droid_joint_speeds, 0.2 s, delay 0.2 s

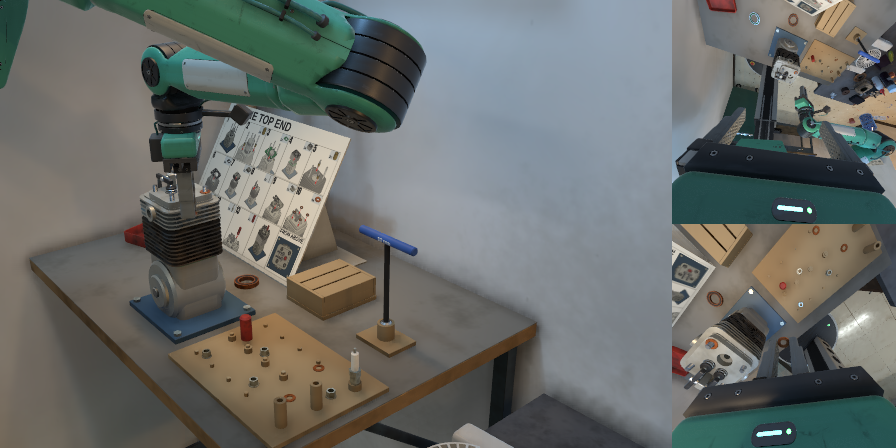R joints 51 53 -89 136 52 -87 -50, 328 -195 229, 0 0 -100, -72 -69 0, 17. L joints 111 -3 -119 50 -27 103 -135, 604 -61 558, -55 -7 -83, -1 -100 9, 110. Torso joints 822. Base. Camera -347 -987 610, 74 56 -38, 60 -80 -1

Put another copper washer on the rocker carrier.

[0.26, -0.63, 0.05, -0.26, 0.26, -0.23, -0.30, 0.88, 0.00, -0.01, 0.00, 0.00, 0.00, 0.00, 0.01, 0.00, 0.000, 0.000, 0.000, 0.00]
